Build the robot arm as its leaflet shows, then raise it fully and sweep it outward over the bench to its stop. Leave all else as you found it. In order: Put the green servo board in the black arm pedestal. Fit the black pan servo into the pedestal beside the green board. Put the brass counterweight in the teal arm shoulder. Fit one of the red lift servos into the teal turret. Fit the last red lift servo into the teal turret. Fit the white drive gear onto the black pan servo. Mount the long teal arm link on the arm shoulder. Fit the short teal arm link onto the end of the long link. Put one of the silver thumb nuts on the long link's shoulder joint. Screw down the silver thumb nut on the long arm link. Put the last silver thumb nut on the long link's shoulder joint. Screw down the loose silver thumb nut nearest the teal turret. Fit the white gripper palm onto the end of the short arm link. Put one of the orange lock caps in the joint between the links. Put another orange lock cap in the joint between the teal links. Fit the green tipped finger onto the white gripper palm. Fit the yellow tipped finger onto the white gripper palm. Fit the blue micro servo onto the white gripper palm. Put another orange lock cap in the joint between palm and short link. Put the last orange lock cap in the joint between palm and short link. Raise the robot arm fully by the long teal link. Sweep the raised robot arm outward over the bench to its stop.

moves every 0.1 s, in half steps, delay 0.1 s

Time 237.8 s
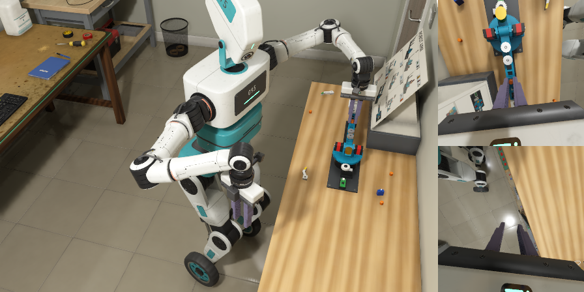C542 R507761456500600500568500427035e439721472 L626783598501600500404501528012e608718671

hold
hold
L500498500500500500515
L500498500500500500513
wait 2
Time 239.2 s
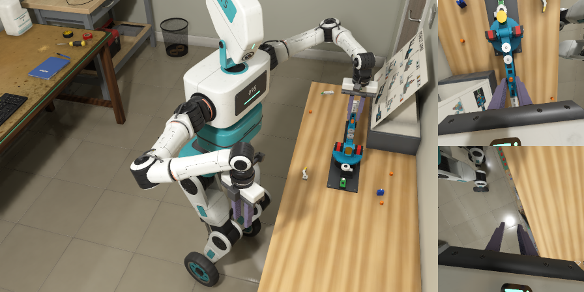C542 R507761456500600500568500427035e439721472 L626777598500600500404500528025e608716671

L500480500
L500490500
hold
hold
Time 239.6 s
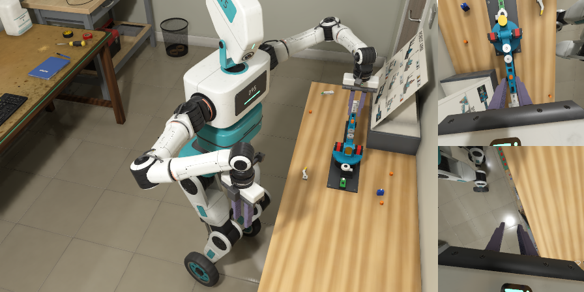C542 R507761456500600500568500427035e439721472 L625773598500600500404500528025e608715671

L500502500
hold
hold
L500502500
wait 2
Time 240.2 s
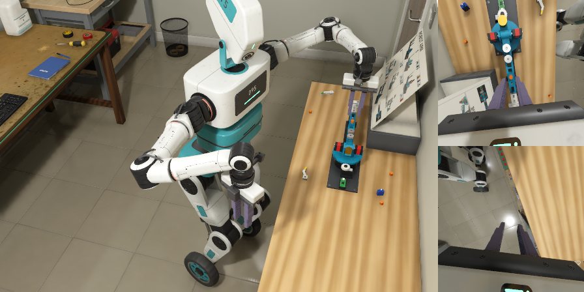C542 R507761456500600500568500427035e439721472 L625773598500600500404500528025e608715671

hold
B499500503
B499500513
B500500528
R502500502 B501500542
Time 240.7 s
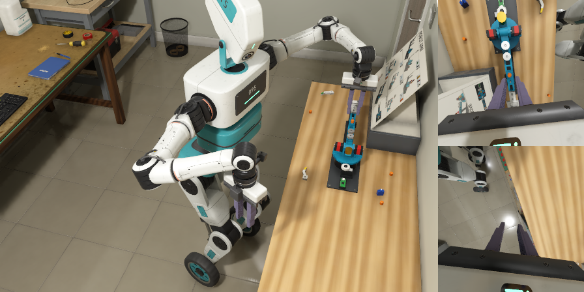C542 R511761457501600500570500428035e441721471 L625773602500600500403500526025e607715672

R504500502 L502502502 B500500554
L500500504 B500500563
B500500569
R502500500 B500500571
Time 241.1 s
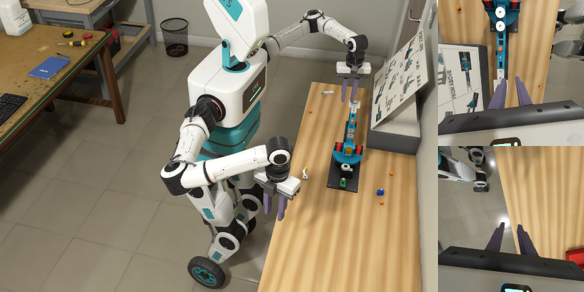C542 R536761463500600500581500442035e462721465 L623773625500600500400500509025e594715690

B500500571
B500500568
B500500562
B500500553
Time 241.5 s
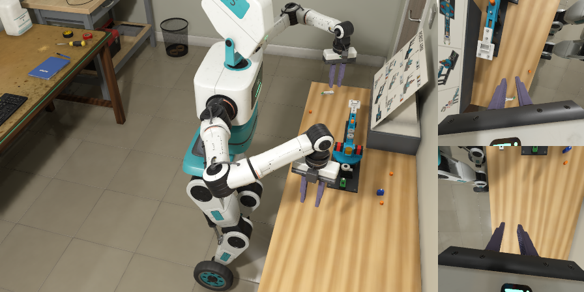C542 R564761475500600500592500460035e492721462 L615773653500600500401500487025e572715710

B500500542
R498500498 L500500498 B500500528
B500500513
R498500496 L502500496
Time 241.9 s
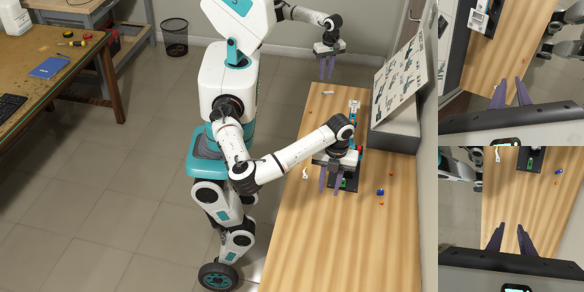C542 R578761484500600500596500471035e510721463 L608773666500600500403500476025e557715720

R498500498
hold
hold
hold
hold
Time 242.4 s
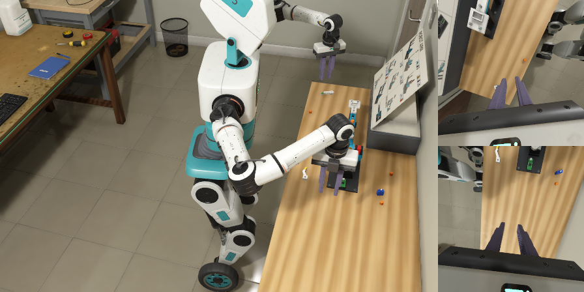C542 R577761484500600500596500471035e510721463 L608773666500600500403500476025e557715720

L493510495500504500505
L485522488500510500500
L476536481500514500500
L467550474500518500500
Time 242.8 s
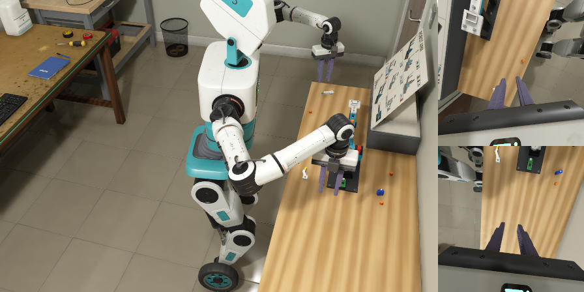C542 R577761484500600500596500471035e510721463 L606776664500600501402500481030e557716720

L458568467498520500500
L453580461498522500500
L458578465500520500500
L467568472500516500500
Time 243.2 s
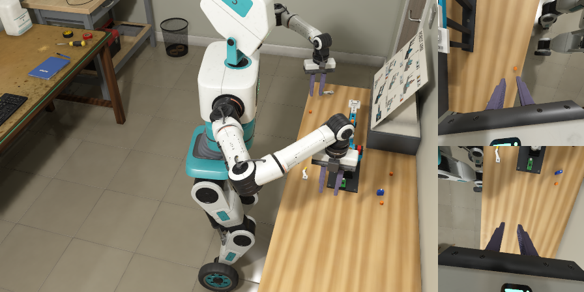C542 R577761484500600500596500471035e510721463 L597792656500600500400500497030e557721720

L478552482498510500500
L489538493e504504496
L498524498e502500498
L502512500
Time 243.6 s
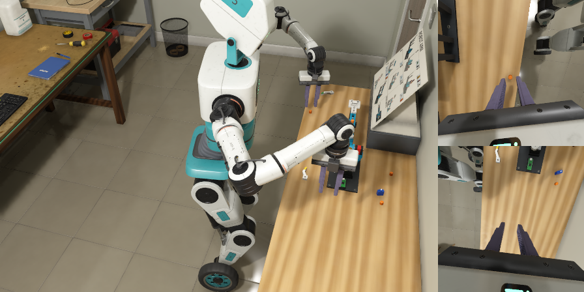C542 R577761484500600500596500471035e510721463 L593802653500600500400500503030e559724719

hold
hold
L500500500
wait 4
L500498500
hold
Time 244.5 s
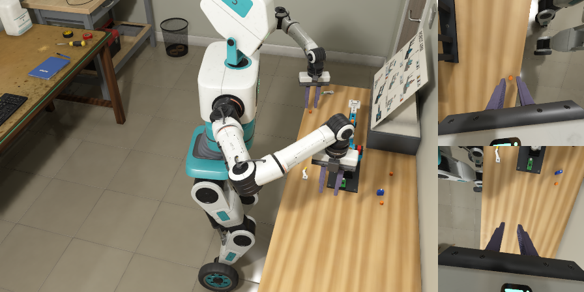C542 R577761484500600500596500471035e510721463 L593803653500600500400500502030e559724719

hold
hold
L502514500
L504528500500502502500
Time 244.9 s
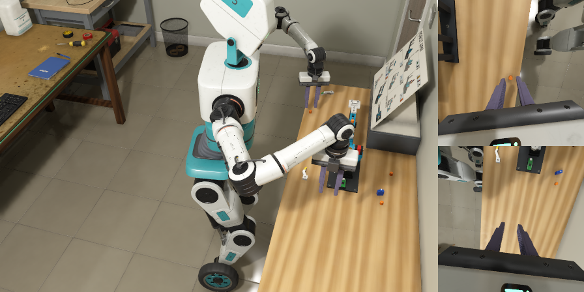C542 R577761484500600500596500471035e510721463 L593803653500600500400500503030e559724719

L502532500
L500528498500500500500
L498522500
L500512500
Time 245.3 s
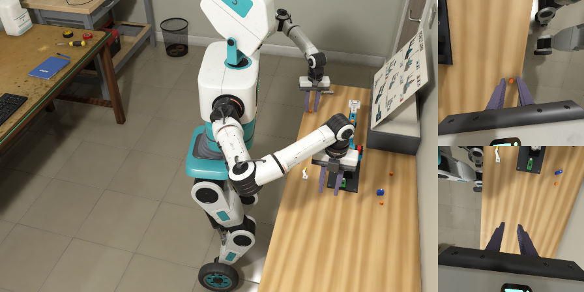C542 R577761484500600500596500471035e510721463 L594810653499600500400499503030e560726718

L500504500
hold
hold
L500500500500500500470
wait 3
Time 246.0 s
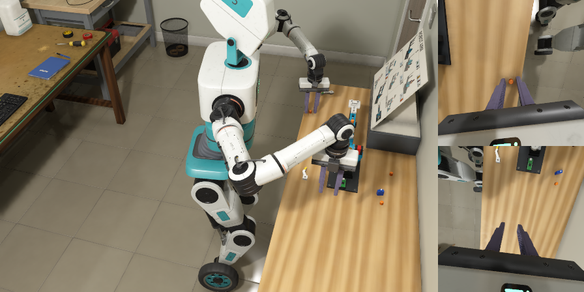C542 R577761484500600500596500471035e510721463 L594811653500600500400500503030e560727718

hold
hold
L500494500
L500482500
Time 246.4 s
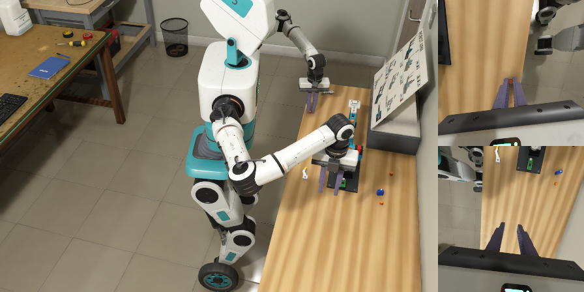C542 R577761484500600500596500471035e510721463 L594811653500600500400500503012e560727718

L500472500
L500466498
L500470498
L500480498
